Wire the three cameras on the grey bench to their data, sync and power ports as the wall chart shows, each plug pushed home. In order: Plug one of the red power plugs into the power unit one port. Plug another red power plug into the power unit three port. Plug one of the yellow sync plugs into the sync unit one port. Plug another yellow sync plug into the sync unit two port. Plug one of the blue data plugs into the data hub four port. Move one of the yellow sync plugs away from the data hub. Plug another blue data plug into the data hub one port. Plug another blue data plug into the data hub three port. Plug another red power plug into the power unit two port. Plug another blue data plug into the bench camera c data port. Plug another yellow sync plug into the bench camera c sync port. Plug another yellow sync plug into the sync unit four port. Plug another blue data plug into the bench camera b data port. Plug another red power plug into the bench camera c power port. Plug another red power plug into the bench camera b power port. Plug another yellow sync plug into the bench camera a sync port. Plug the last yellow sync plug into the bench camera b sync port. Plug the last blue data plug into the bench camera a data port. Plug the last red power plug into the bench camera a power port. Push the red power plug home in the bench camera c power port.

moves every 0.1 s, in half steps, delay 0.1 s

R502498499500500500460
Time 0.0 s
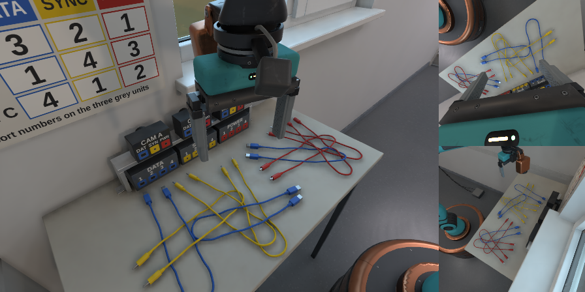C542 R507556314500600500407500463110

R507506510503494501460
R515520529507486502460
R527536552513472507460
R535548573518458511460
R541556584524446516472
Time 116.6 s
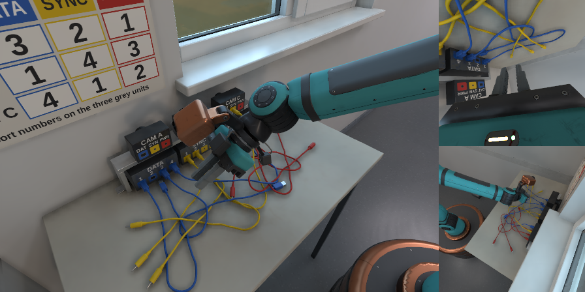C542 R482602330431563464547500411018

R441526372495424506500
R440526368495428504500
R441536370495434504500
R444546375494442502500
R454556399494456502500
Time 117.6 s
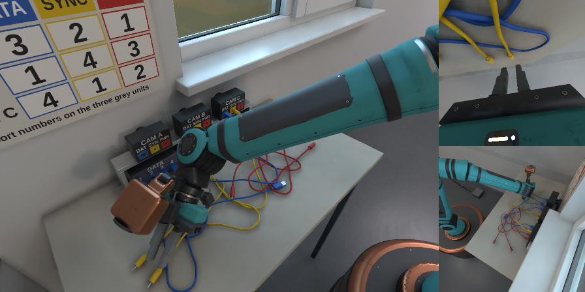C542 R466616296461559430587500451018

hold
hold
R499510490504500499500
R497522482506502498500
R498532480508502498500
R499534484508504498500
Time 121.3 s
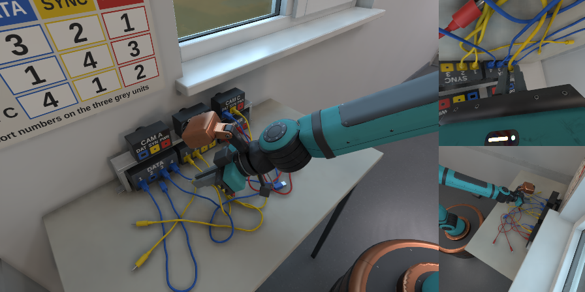C542 R484610344420558515481499402011

R509496522503518501500
R506496519501514502500
R507498517501512502500
R509498516500514500500
R510498518500516500500
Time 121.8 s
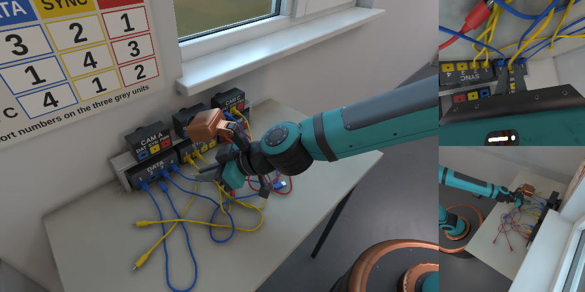C542 R485610348422557524470500404011

R512496519499518498500
R514496525501520497500
R521498540501530497500
R529498558501542497500
R535498577499554498500
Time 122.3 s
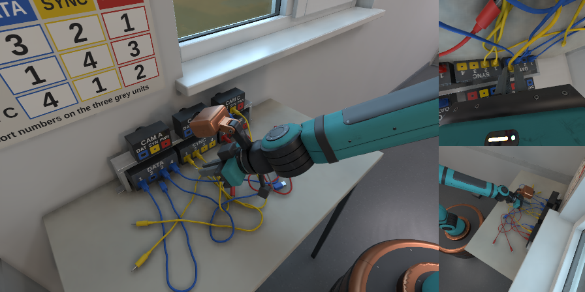C542 R488610354427558536456500410011

R539496591500560500500
R545494605499560498500
R550494612499556498500
R550494606499542498500
R542494587
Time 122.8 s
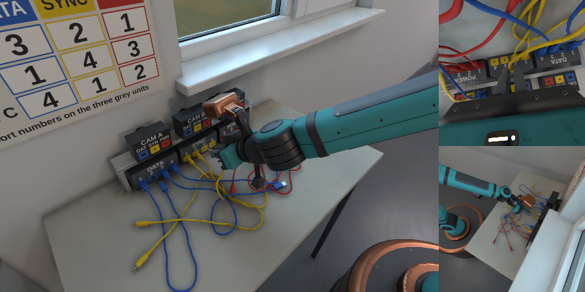C542 R495610373444559559427499432011

R529494558
R516494533502506499500
hold
hold
R503496501500500500500
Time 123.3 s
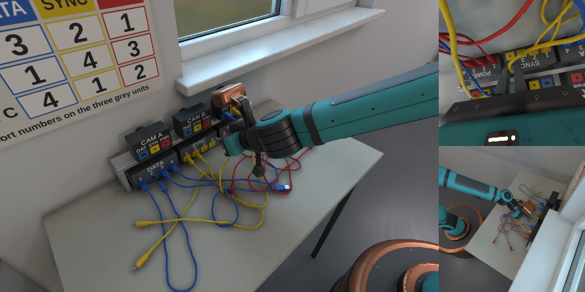C542 R499610380448559562423500436011

hold
hold
hold
R501518502
R499536504
R495554512
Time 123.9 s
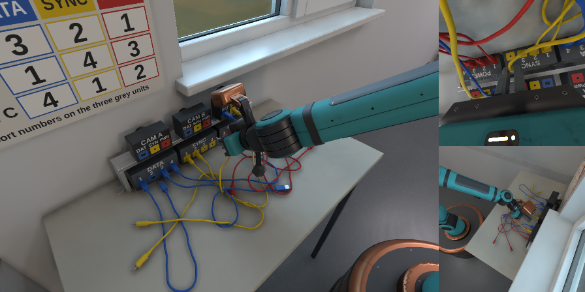C542 R498612380448559562423500436011

R489558518
R488546521
R487532519
R491516511
hold
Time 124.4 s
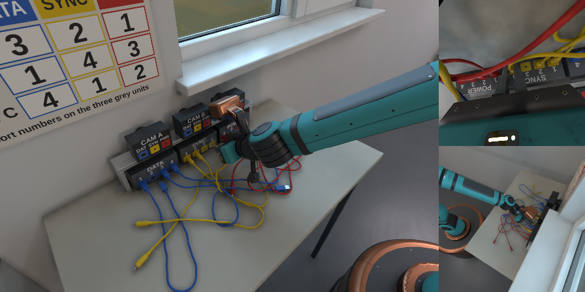C542 R496621384448559562423500436011

hold
hold
hold
R499498503
R498496507
R493496513
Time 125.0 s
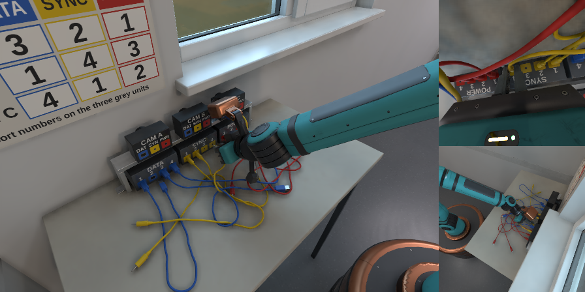C542 R496621384448559562423500436011

R489496518
R482494524
R479492527
R482492524
R486492517
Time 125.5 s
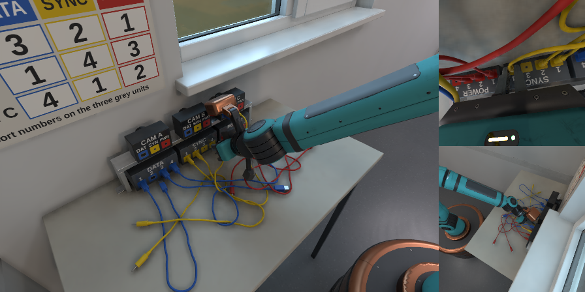C542 R493621387449560562423500436011

R495496506
R500498500
R502498499
hold
hold
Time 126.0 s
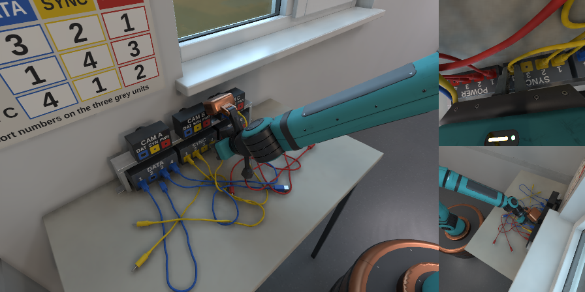C542 R493621387448559562423500436011

hold
R503498501500500500514
R503498501500500500510
hold
hold
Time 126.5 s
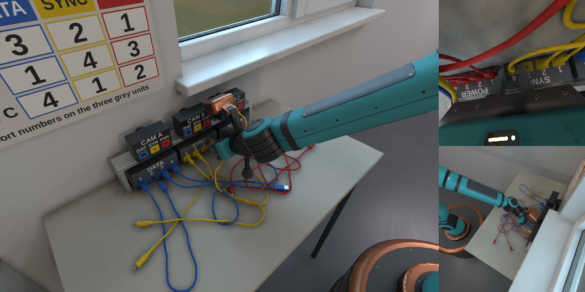C542 R493621388448559562423500436021

R503482497
R508460493
R513428488
R519398481498502501500
R519382473497504499500
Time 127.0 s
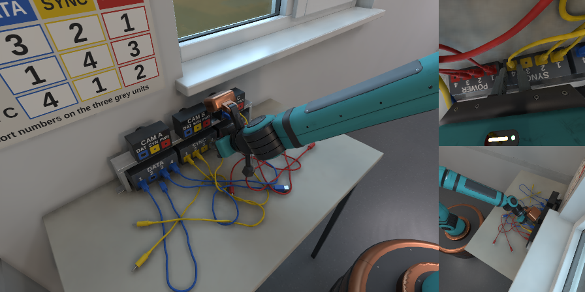C542 R494615387448559562423500436021

R517378467497506499500
R504390459497506497500
R486408450497506497500
R463432434495506497500
R441454420495508497500
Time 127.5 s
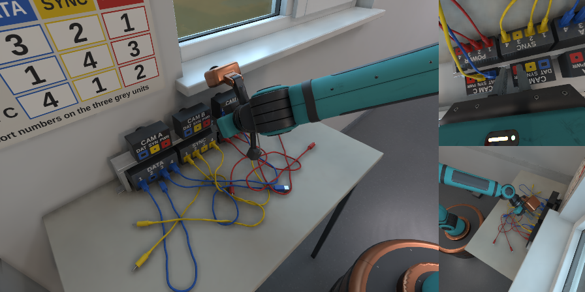C542 R495595380452561563421500439021

R425472408494508495500
R414488399494508495500
R407496397494508495500
R405500396492510496500
R408504401492508496500
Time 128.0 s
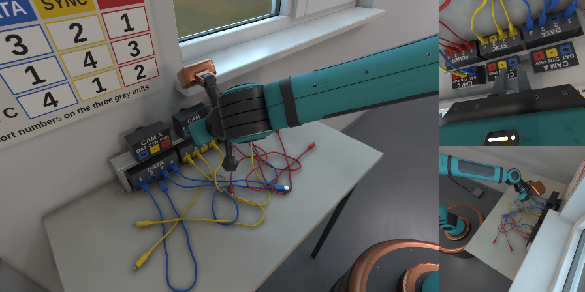C542 R480591363457565563418500443021

R415512407493508498500
R426530423495506497500
R438552442495506497500
R451578463495506497500
R466602484
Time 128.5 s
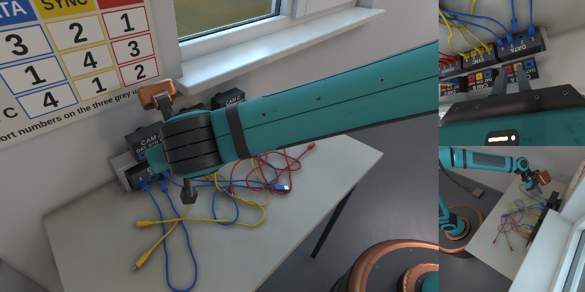C542 R464596348462568562415500447021

R479610498497504499500
R487600506
R494574508
R497544505
hold
